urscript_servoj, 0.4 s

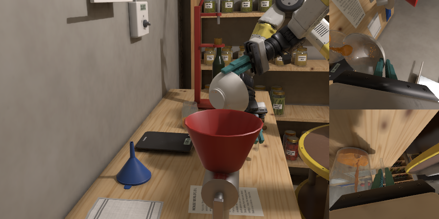R joints 25 37 24 124 35 47 -141, 430 2 80, -25 75 -61, -94 -33 -2, 10. L joints -34 13 13 129 -87 76 47, 542 51 324, 77 52 -36, 26 27 93, 10. Camera 498 1100 548, 22 -92 -31, -97 -22 -3
servoj([0.4435, 0.6422, 0.4192, 2.1703, 0.6038, 0.8244, -2.4695]) # right
rq_move(232) # right
servoj([-0.5895, 0.2240, 0.2292, 2.2594, -1.5227, 1.3185, 0.8244]) # left
rq_move(231) # left

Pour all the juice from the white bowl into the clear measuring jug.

servoj([0.4351, 0.6444, 0.4122, 2.1647, 0.5975, 0.8325, -2.4508]) # right
rq_move(254) # right
servoj([-0.6980, 0.3392, 0.2398, 2.2862, -1.5970, 1.5810, 0.9345]) # left
rq_move(254) # left
